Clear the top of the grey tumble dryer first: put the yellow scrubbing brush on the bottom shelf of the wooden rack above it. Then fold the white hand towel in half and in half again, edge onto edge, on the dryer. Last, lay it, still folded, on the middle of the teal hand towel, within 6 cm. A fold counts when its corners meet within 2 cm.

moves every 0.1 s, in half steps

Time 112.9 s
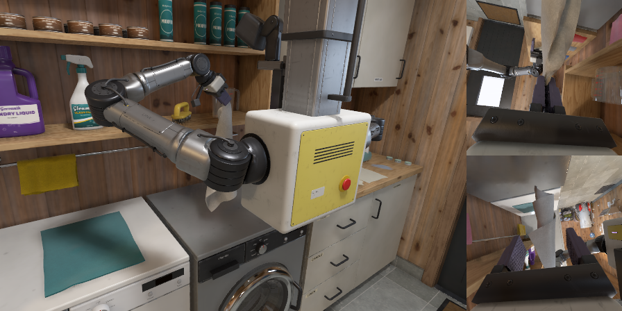C517 R544584544433558454557500418070e654555543 L498529514558571540443500582005e418523439

hold
hold
hold
hold
hold
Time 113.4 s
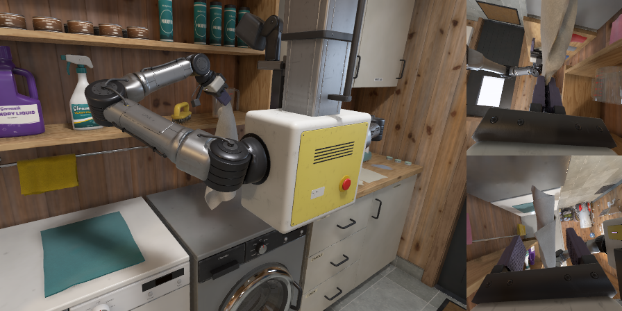C517 R544584544433558454557500418070e654555543 L498529514558571540443500582005e418523439

hold
hold
hold
hold
hold
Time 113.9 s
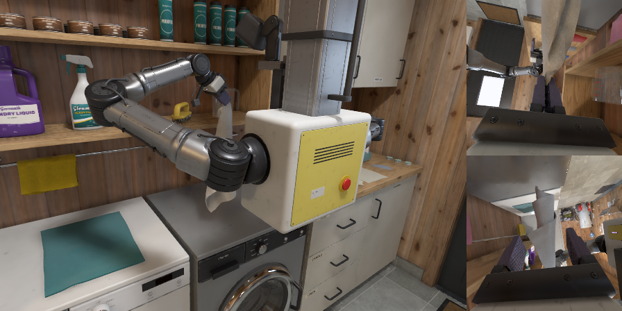C517 R544584544433558454557500418070e654555543 L498529514558571540443500582005e418523439

hold
hold
hold
hold
hold
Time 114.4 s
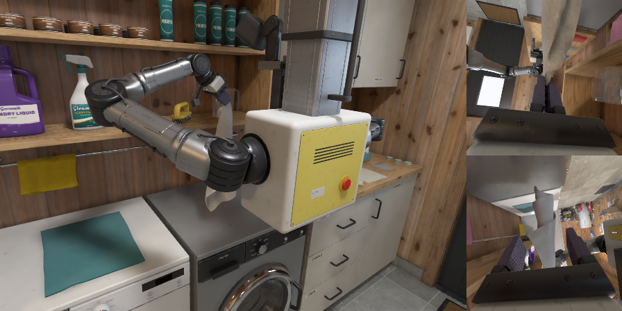C517 R544584544433558454557500418070e654555543 L498529514558571540443500582005e418523439

hold
hold
hold
hold
hold
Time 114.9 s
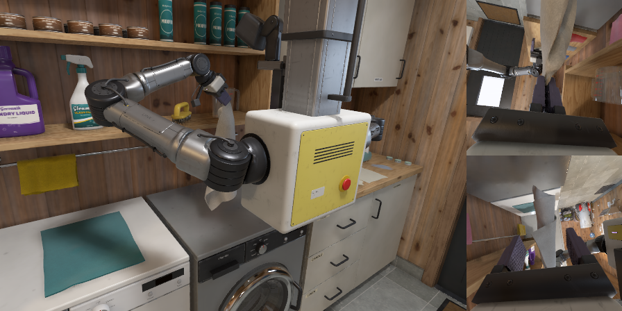C517 R544584544433558454557500418070e654555543 L498529514558571540443500582005e418523439

hold
hold
hold
hold
hold
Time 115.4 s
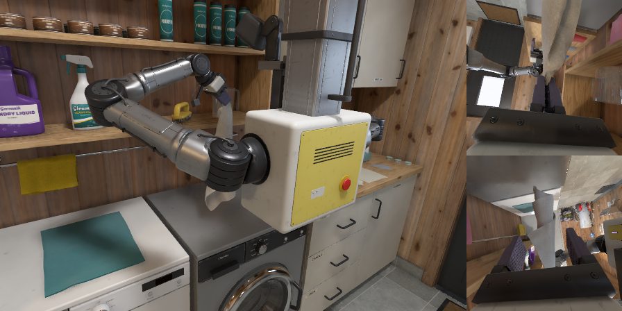C517 R544584544433558454557500418070e654555543 L498529514558571540443500582005e418523439

hold
hold
hold
hold
hold
